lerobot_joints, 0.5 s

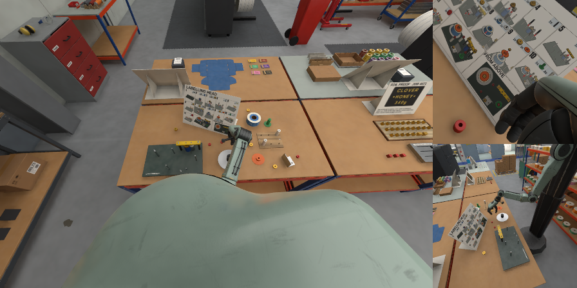R joints 47 11 91 16 -69 -25, 516 -358 108, 1 2 -100, 92 -38 0, 39, tips 19 27 149, 31 84 150, 8 85 150, -13 48 79. Torso joints 839. Base. Head -26 59. Camera 90 -30 943, 45 -23 -86, -45 -89 0
{"j1.pos": 46.7, "j2.pos": 11.2, "j3.pos": 91.1, "j4.pos": 16.1, "j5.pos": -68.7, "j6.pos": -25.1, "grip.pos": 33, "thumb_x.pos": 19.3, "thumb_y.pos": 26.7, "thumb_z.pos": 148.9, "index_x.pos": 30.6, "index_y.pos": 84.0, "index_z.pos": 150.3, "middle_x.pos": 8.0, "middle_y.pos": 84.7, "middle_z.pos": 149.7, "ring_x.pos": -13.4, "ring_y.pos": 48.3, "ring_z.pos": 79.3, "t1.pos": 839.5, "forward.pos": 0.0, "left.pos": 0.0, "turn_left.pos": 0.0, "pan.pos": -26.5, "tilt.pos": 59.5}

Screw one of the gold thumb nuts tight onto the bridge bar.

{"j1.pos": 59.1, "j2.pos": 21.2, "j3.pos": 70.1, "j4.pos": 23.8, "j5.pos": -62.2, "j6.pos": -42.2, "grip.pos": 32, "thumb_x.pos": 19.4, "thumb_y.pos": 27.5, "thumb_z.pos": 148.4, "index_x.pos": 30.6, "index_y.pos": 83.6, "index_z.pos": 150.1, "middle_x.pos": 8.0, "middle_y.pos": 83.7, "middle_z.pos": 149.7, "ring_x.pos": -13.4, "ring_y.pos": 48.3, "ring_z.pos": 80.0, "t1.pos": 839.5, "forward.pos": 0.0, "left.pos": 0.0, "turn_left.pos": 0.0, "pan.pos": -26.5, "tilt.pos": 59.5}
